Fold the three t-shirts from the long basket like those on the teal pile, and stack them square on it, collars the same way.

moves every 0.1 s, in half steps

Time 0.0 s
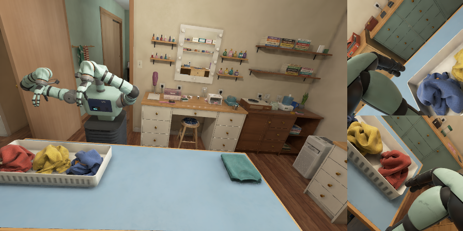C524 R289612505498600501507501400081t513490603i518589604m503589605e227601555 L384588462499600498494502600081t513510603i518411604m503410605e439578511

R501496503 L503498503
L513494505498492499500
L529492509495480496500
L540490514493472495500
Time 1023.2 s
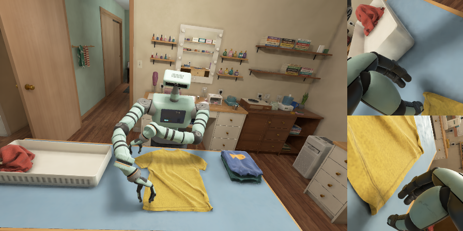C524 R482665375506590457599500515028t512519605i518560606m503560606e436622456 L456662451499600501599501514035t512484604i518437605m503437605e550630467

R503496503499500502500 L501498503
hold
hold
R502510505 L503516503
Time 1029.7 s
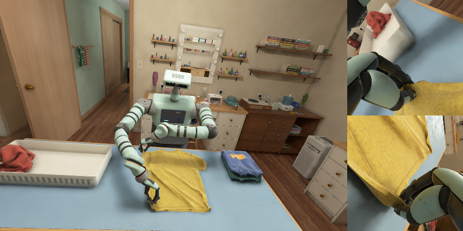C524 R488669376497588452599509511000t513537602i517549604m504547604e436623456 L470659452490599500598510514000t513464602i518453605m503455604e570613461

hold
R511490504496502505500 L528482505500500504500
R521484506495502507500 L555468507500500506500
R527482507495502507500 L568466508499500508500
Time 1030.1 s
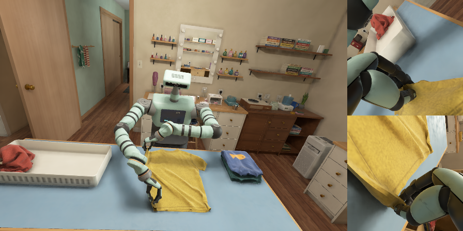C524 R491667376494587450599512510000t513537602i517549604m504547604e436622456 L477655453486599499598514514000t513464602i518453605m503455604e577612461

R528484505495502507500 L570472509501500509500
R526488504495502507500 L568480508501500507500
R526492506494502509500 L566486507500502506500t502488495
R526494506494502509500 L568494508500502506500
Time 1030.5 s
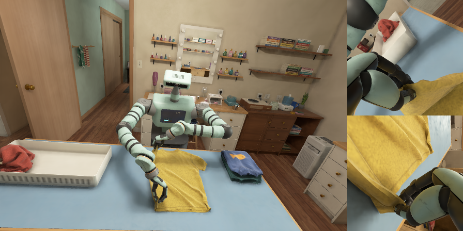C524 R497665377488584447598519508000t513537602i517549604m504547604e439620455 L492651454480598499597520514000t513464602i518453605m503455604e594612464

R526494506495502507500 L570500509500500506500
R527498507495502507500e526490495 L570508509501500507500
R526500506495502507500 L568512508501500507500
R524502505495502507500 L564518507500500506500t502488495
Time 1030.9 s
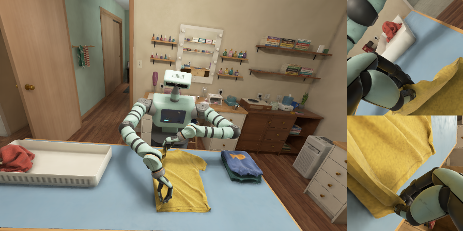C524 R502665377483581444597524505000t513537602i517548604m504547604e443617454 L507654455474597499596526514000t513464602i518454605m503455604e610615472

R523504507495502507500 L561524505500500506500
R519508506494502509500 L556530505500500506500
R517508505495502507500 L553534508500500506500
R517510505495502507500 L546536508500502506500
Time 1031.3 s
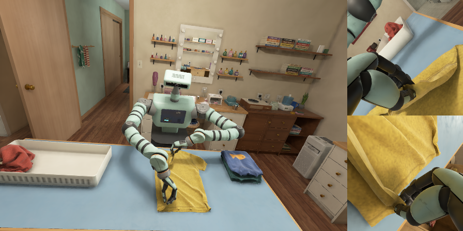C524 R507667378477578442595530503000t513537602i517548604m504547604e448617453 L520661456469595498594531514000t513464602i518454605m503454604e623620483

R517510505494502509500 L543540505500502506500
R516512504495502507500 L537542504500500506500
R511512504495502507500 L530540506500500506500
R505506504 L518524503
